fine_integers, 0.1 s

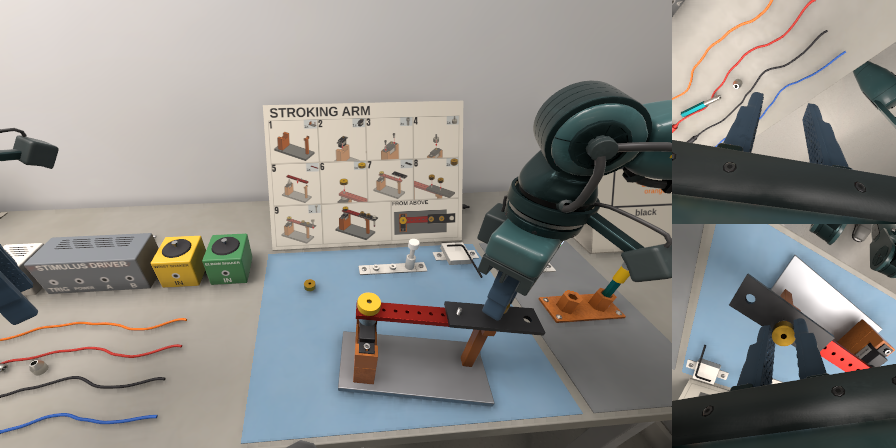R 333 -228 1006, 0 0 -100, -62 79 0, 20. L 362 307 1043, 1 -1 -100, -80 -60 0, 40. Base. Head -6 37. Camera 116 -9 1301, 79 -8 -60, -10 -100 0
33260,-22769,100581,10280,-29666,6,2048,36228,30705,104284,28064,-14082,184,4031,0,0,0,-997,6497

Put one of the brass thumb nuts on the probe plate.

33253,-22769,100281,10300,-29716,39,0,36226,30706,104285,28064,-14082,184,4031,3,2,-1,-1008,6497
